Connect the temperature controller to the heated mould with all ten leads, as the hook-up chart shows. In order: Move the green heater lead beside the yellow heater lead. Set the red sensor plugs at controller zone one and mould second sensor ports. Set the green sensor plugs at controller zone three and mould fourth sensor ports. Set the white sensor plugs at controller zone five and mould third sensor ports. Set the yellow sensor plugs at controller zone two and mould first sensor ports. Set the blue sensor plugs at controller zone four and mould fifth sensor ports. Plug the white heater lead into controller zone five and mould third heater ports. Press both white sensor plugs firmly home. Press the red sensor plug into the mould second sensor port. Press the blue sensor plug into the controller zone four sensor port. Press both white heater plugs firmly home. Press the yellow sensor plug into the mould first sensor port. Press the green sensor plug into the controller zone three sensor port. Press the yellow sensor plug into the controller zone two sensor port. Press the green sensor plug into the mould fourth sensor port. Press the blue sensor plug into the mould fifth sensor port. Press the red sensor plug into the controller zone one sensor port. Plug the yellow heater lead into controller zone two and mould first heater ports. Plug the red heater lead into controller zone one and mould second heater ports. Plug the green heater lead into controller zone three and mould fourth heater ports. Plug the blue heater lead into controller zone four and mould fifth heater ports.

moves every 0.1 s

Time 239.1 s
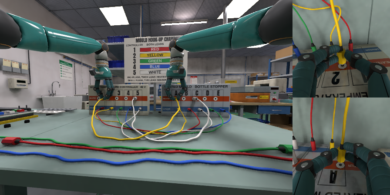C503 R535504370501600508400501496010t500486645i512512646m488514647e576460304 L446504378501600510403499523008t500514645i512489646m488488647e412461308

R500499504500501500500
R501500504 L501500503
R500500505 L501501504
R500500505 L500502504
R500500504 L500502505
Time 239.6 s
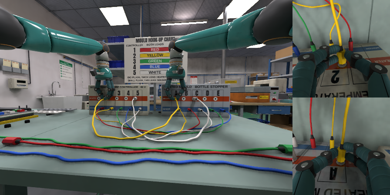C503 R535504372501600508400501497009t500486645i512511646m488514647e573460305 L446504380501600509403499523008t500514645i512489646m488488647e414461308

hold
R500500503
hold
hold
R501500503t500520491i500486494m500483493 L500501505t500481491i500514494m500516493
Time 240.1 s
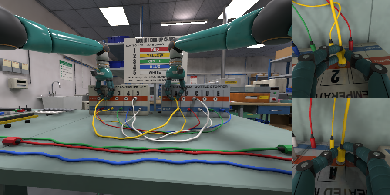C503 R535504372501600508400501497009t500486645i512511646m488513647e572460305 L446504380501600509403499523008t500514645i512489646m488488647e414461309

R501500504t500522489i500484493m500481492 L500502506t500478490i500516493m500518492
R500501506t500523488m500480491 L501502507t500478489i500516492m500519491
R499501507 L501502507
R500501507i500483492 L501502508501500500500i500517492
R500500508 L501502507
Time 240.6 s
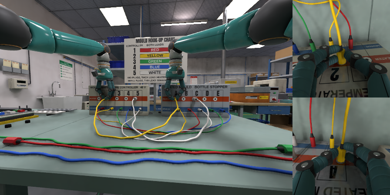C503 R535504373501600508400501497009t500487645i512512646m488513647e571460305 L446504382501600509403498523008t500513645i512489646m488488647e416461310

R500500508 L501502507
R500501508 L501502507
L501502507
R500501507
hold
